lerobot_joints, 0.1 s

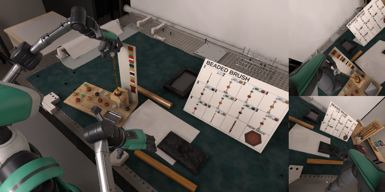R joints 96 92 -42 140 -94 102 -114, 382 -311 1033, 0 0 -100, 92 -38 0, 96, tips 15 -12 123, 21 106 124, 4 106 125, -13 107 122, -28 104 102. L joints 126 15 -66 71 72 -99 45, 591 14 1169, 0 0 -100, -99 12 0, 8, tips 18 -31 106, 18 -62 108, 7 -45 64, -10 -42 58, -22 -41 52. Torso joints 153. Base. Camera 116 -598 1706, 52 47 -72, 66 -75 -1
{"right_j1.pos": 96.5, "right_j2.pos": 91.7, "right_j3.pos": -42.5, "right_j4.pos": 140.4, "right_j5.pos": -94.4, "right_j6.pos": 102.3, "right_j7.pos": -113.7, "right_grip.pos": 100, "right_thumb_x.pos": 14.9, "right_thumb_y.pos": -12.0, "right_thumb_z.pos": 123.1, "right_index_x.pos": 21.1, "right_index_y.pos": 105.6, "right_index_z.pos": 124.2, "right_middle_x.pos": 3.9, "right_middle_y.pos": 106.2, "right_middle_z.pos": 125.3, "right_ring_x.pos": -12.5, "right_ring_y.pos": 106.7, "right_ring_z.pos": 121.6, "right_little_x.pos": -28.2, "right_little_y.pos": 104.4, "right_little_z.pos": 102.2, "left_j1.pos": 125.8, "left_j2.pos": 15.2, "left_j3.pos": -66.5, "left_j4.pos": 70.7, "left_j5.pos": 72.1, "left_j6.pos": -99.4, "left_j7.pos": 45.0, "left_grip.pos": 8, "left_thumb_x.pos": 17.7, "left_thumb_y.pos": -30.6, "left_thumb_z.pos": 106.3, "left_index_x.pos": 18.2, "left_index_y.pos": -62.4, "left_index_z.pos": 107.9, "left_middle_x.pos": 6.6, "left_middle_y.pos": -44.8, "left_middle_z.pos": 64.4, "left_ring_x.pos": -9.7, "left_ring_y.pos": -41.8, "left_ring_z.pos": 57.7, "left_little_x.pos": -21.5, "left_little_y.pos": -41.0, "left_little_z.pos": 52.0, "t1.pos": 153.3, "forward.pos": 0.0, "left.pos": 0.0, "turn_left.pos": 0.0}

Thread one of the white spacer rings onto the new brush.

{"right_j1.pos": 96.5, "right_j2.pos": 91.7, "right_j3.pos": -42.5, "right_j4.pos": 140.4, "right_j5.pos": -94.5, "right_j6.pos": 102.3, "right_j7.pos": -113.7, "right_grip.pos": 100, "right_thumb_x.pos": 14.9, "right_thumb_y.pos": -11.9, "right_thumb_z.pos": 123.1, "right_index_x.pos": 21.1, "right_index_y.pos": 105.6, "right_index_z.pos": 124.2, "right_middle_x.pos": 3.9, "right_middle_y.pos": 106.2, "right_middle_z.pos": 125.3, "right_ring_x.pos": -12.6, "right_ring_y.pos": 106.7, "right_ring_z.pos": 121.6, "right_little_x.pos": -28.2, "right_little_y.pos": 104.3, "right_little_z.pos": 102.2, "left_j1.pos": 125.6, "left_j2.pos": 15.0, "left_j3.pos": -66.6, "left_j4.pos": 70.5, "left_j5.pos": 71.9, "left_j6.pos": -99.1, "left_j7.pos": 45.0, "left_grip.pos": 4, "left_thumb_x.pos": 17.7, "left_thumb_y.pos": -32.6, "left_thumb_z.pos": 105.6, "left_index_x.pos": 18.0, "left_index_y.pos": -58.9, "left_index_z.pos": 106.7, "left_middle_x.pos": 6.6, "left_middle_y.pos": -44.9, "left_middle_z.pos": 64.4, "left_ring_x.pos": -9.8, "left_ring_y.pos": -41.2, "left_ring_z.pos": 58.3, "left_little_x.pos": -21.1, "left_little_y.pos": -40.2, "left_little_z.pos": 52.5, "t1.pos": 153.3, "forward.pos": 0.0, "left.pos": 0.1, "turn_left.pos": 0.0}
